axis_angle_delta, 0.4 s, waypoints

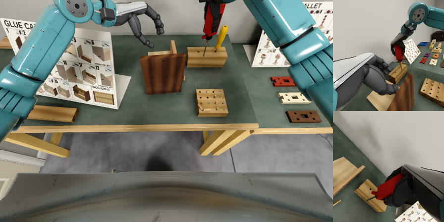R 660 -158 1045, 5 -5 -100, 100 6 5, 35, tips 1 22 122, 21 68 125, 6 75 126. L 549 35 1069, -8 -57 -82, -85 46 -24, 43, tips 15 -18 124, 21 -76 125, 4 -76 125. Base. Head 0 62. Camera 126 0 1364, 47 0 -88, 0 -100 0

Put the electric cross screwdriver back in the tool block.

right position: 5.3 1.0 -1.4; rotation: -0.06 -0.18 -0.98 12.9; gripper: 2.0; thumb: 0.8 2.7 -0.7; index: -0.1 -1.5 -0.4; middle: 0.0 -1.2 -0.4
left position: 0.0 0.0 0.0; gripper: 4.3; thumb: 0.0 0.0 0.0; index: 0.0 0.0 0.0; middle: 0.0 0.0 0.0
base: 0.0 0.0 0.0
